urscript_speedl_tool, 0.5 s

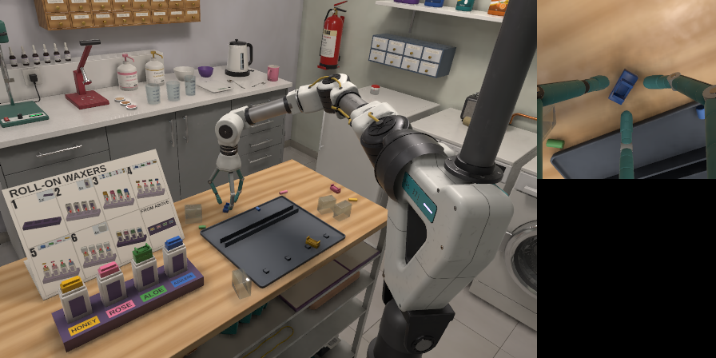R -100 780 1184, 0 100 0, 98 0 -22, 46, tips 0 -30 199, 25 15 200, -25 15 199. Base. Camera 811, 3 49 87, 100 -6 0

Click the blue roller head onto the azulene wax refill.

speedl(in_tool([0.000, 0.000, 0.023, 0.00, 0.00, 0.00]), a=5)
rq_move(187)
set_thumb([0.000, 0.000, 0.000])
set_index([0.000, 0.000, 0.000])
set_middle([0.000, 0.000, 0.000])
set_base([0.000, 0.000, 0.000])
